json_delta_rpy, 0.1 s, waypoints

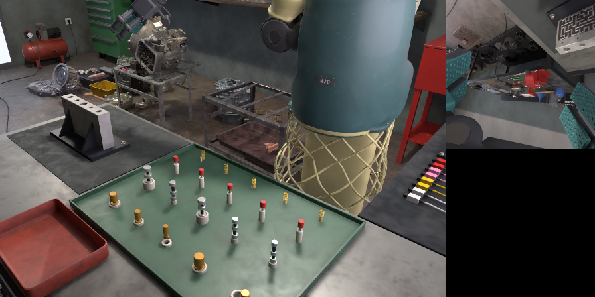R 503 -577 301, 34 -66 -67, 90 44 3, 112. Camera 1323 344 522, -74 -48 -48, -55 84 0

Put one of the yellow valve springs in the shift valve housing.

{"arm": {"position": {"x": 13.9, "y": 10.0, "z": 12.3}, "rotation": {"roll": -1.4, "pitch": -2.9, "yaw": -3.4}}}
